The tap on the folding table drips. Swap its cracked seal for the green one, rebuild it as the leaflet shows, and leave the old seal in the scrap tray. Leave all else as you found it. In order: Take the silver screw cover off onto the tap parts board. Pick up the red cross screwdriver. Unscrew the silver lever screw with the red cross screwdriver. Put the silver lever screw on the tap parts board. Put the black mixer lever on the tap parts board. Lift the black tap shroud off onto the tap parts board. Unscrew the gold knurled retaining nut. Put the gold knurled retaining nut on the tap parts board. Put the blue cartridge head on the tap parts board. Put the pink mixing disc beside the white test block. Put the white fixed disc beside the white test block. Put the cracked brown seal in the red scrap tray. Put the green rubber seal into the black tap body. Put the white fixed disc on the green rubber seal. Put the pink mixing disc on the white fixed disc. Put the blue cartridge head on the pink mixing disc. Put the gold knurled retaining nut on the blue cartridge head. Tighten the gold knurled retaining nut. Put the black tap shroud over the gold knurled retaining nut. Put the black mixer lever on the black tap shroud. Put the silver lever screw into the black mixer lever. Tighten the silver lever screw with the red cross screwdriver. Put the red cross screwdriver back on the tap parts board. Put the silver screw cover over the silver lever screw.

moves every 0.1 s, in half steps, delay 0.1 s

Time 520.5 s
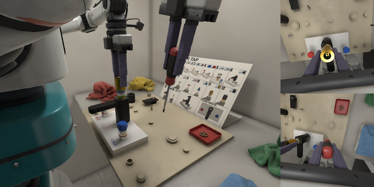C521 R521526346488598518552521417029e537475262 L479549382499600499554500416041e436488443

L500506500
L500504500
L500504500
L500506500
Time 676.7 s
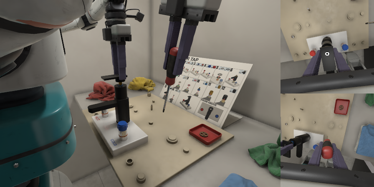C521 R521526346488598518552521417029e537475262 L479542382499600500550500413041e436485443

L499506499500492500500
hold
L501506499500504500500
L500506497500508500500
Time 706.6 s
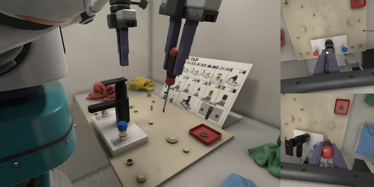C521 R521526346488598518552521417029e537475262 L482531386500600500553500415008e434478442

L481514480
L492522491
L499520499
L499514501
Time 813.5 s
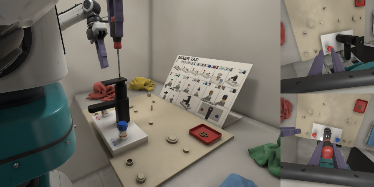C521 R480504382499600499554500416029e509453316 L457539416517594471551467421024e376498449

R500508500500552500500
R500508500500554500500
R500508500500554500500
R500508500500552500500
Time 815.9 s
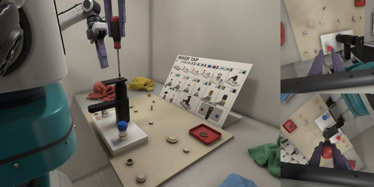C521 R479504383500600501403500526029e495439309 L457539416517594471551467420024e376498449

R500508500500552500500
R501504499500538500500
R500498500500514500500
R500498500500498500500
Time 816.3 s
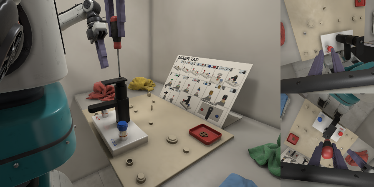C521 R479504383501600501416500554029e492437308 L457539416517594471551467421024e376498449

R500498500500492500500
R500498500500492500500
R500496500
R500494500
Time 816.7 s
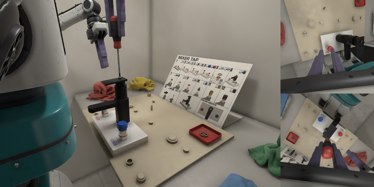C521 R479504383501600501414500550029e493437308 L457539416517594471551467421024e376498449

R500494500
hold
hold
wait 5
R500500500500480500500
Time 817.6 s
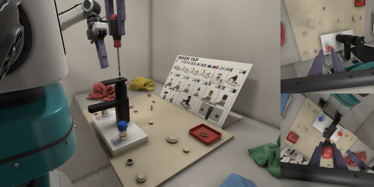C521 R479503383501600501414500550029e493437308 L457539416517594471551467420024e376498449

R500500500500446500500
R499500499500424500500
R499500499500418500500
R499500499500418500500e522516506
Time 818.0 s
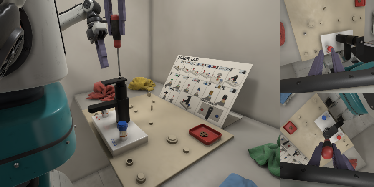C521 R479503383500600501402500517029e497439309 L457539416517594471551467421024e376498449

R500500500500418500500e520516509
R499500501500418500500e521520510
R500500503499418501500e522522512
R501500501499416501500e521520510
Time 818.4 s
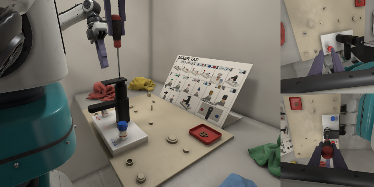C521 R479503382500600502410500456029e502443310 L457539416517594471551467421024e376498449

R499500499500416500500e520520509
R500500500500418500500e517522509
R500500500500418500500e514522512
R499500501500416500500e514520512
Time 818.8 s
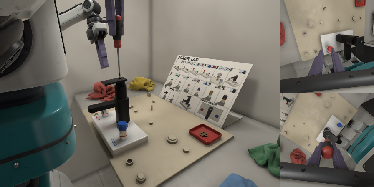C521 R479503382499600501455500411029e506448313 L457539416517594471551467421024e376497449

R500500500500416500500e514520512
R499500499500418500500e511520512
R500500497500418500500e508520511
R500500500500416500500e508518511
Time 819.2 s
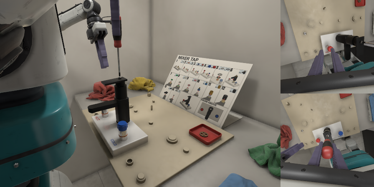C521 R479503382498600500517500401029e509453315 L457539416517594471551467420024e376498449

R500500500500416500500
R501500499500418500500e501506507
R500500500500418500500e497500503
R500498500500436500500e498500504
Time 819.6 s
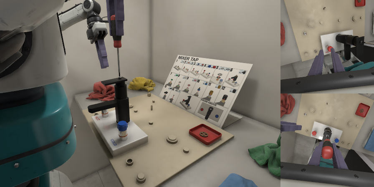C521 R480503382498600499573500431029e511456317 L457539416517594471551467420024e376498449

R500498500500470500500
R501500501500492500500
hold
hold
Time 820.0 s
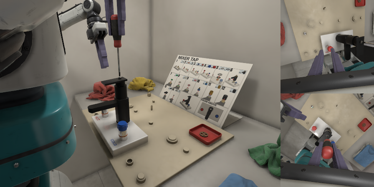C521 R480503382499600499590501456029e510456318 L457539416517594471551467420024e376497449

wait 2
R500502500
R500504500
R500506500
R500506500
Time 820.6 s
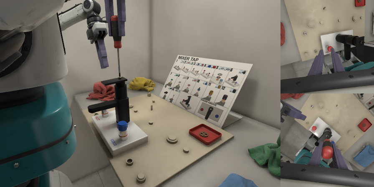C521 R480504382499600499590500456029e511456318 L457539416517594471551467421024e376497449

R500504500
R500506500
hold
hold
R500504500
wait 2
R500506500
hold
R501508501
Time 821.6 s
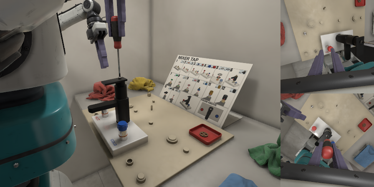C521 R480504382499600499590501456029e511457317 L457539416517594471551467421024e376497449

hold
R500508500500512500500
R499508501499534499500
R499508501499548499500
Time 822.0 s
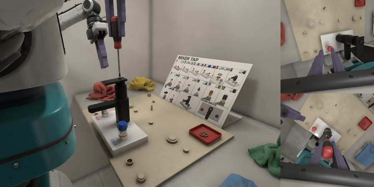C521 R480504382499600499586501449029e511457317 L457539416517594471551467420024e376497449

R500506500500552500500
R500508500500552500500
R500508500500552500500
R500508500500552500500
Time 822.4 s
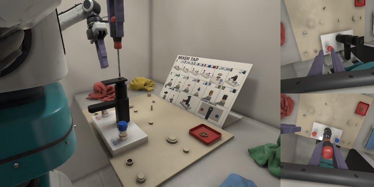C521 R480504382499600499560500420029e510454316 L457539416517594471551467420024e376497449

R500508500500554500500
R500508500500554500500
R500508500500552500500
R500508500500552500500
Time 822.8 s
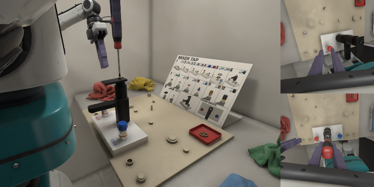C521 R479504382498600500524501403029e509452315 L457539416517594471551467420024e376497449

R500508500500552500500
R500508500500552500500
R501508504497554500500
R501508501499554501500
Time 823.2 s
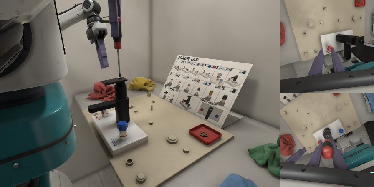C521 R479504382499600501485501401029e508450313 L457539416517594471551467420024e376497449

R500508500500552500500
R500508500500552500500
R499510501499554499500
R499508501499554499500
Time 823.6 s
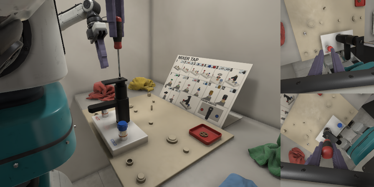C521 R479504382498600501447500415029e506448312 L457539416517594471551467420024e376497449

R500508500500552500500
R500510500500552500500
R500510500500552500500
R500508500500552500500
